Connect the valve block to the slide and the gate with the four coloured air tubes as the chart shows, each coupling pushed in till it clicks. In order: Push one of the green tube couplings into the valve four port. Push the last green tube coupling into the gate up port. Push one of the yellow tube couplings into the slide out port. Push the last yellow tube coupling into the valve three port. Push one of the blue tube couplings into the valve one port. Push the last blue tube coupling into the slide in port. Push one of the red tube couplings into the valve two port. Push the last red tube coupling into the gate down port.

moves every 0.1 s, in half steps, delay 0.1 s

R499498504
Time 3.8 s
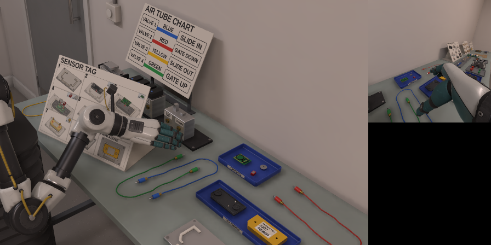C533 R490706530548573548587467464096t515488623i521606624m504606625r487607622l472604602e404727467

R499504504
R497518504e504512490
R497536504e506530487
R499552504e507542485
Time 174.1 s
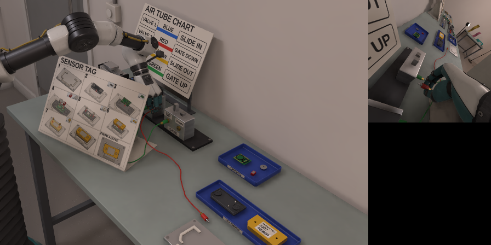C533 R478732614502600501557499418007t515534625i523556626m506555625r490543556l478541551e423643578

R504496474 B506504504
R506494466500502498500 B508506506
R511496459500504498500 B509507507
R512496453 B510508509
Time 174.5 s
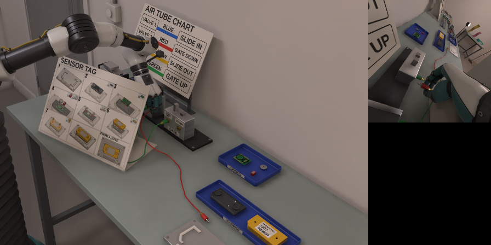C533 R478732614503600501557500418007t515533625i523556626m505554625r490543556l478541551e424645576

R511496447500504500500 B511509509
R511496445500504500500 B512510510
R511496447498504500500 B511510509
R513496449498504500500 B511509509
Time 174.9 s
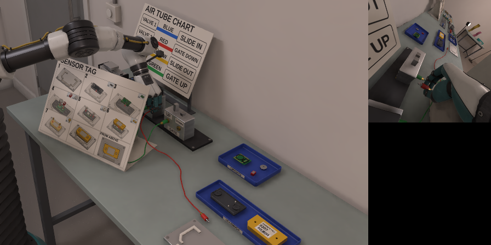C533 R478732614503600501557500418007t515533625i523556626m505554625r490543556l478541551e424649574

R510496453500504500500 B510508508
R509496459t502520493m500492495 B508506507
R505498468500502500500 B506505505
R504496478 B504503504
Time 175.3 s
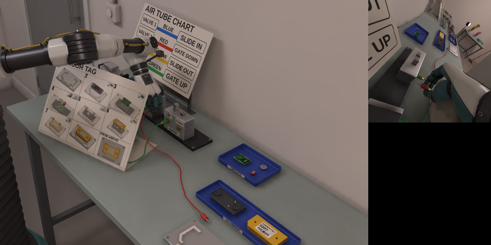C533 R478732615502600502557500418007t514533625i523556626m505554625r490543556l478541551e424655570

R500496488 B502502502
hold
hold
hold
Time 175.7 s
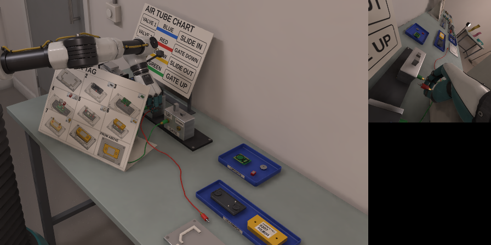C533 R478732615502600501557500418007t514533625i523556626m505555624r490543556l478541551e424656570

hold
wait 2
R498496502 B497500501
R499496504 B494499502
R499494504 B493498503
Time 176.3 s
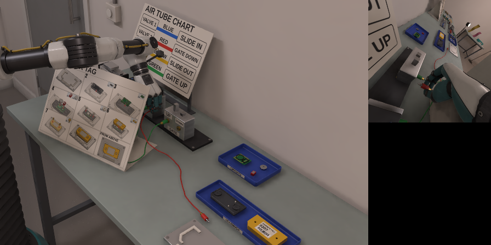C533 R478733615502600501557500418007t514533625i523556626m505555624r490543556l478541551e424656570

hold
R498496500500502500500
hold
hold
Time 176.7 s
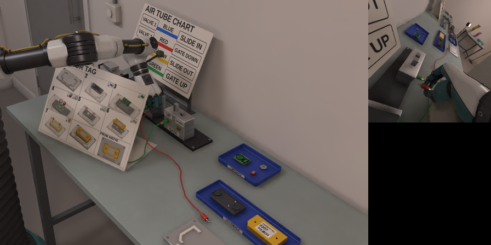C533 R478732614502600501557500418007t514533625i523556626m505555624r490543556l478541551e424654571

hold
hold
hold
R462496498
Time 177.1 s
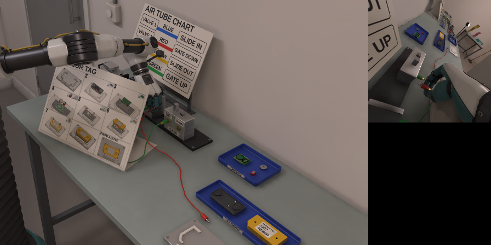C533 R478732615502600501557500418007t514533625i523556626m505555624r490543556l478541551e424654572

R426496504
R407496525
R409496545500498500500
R416494563
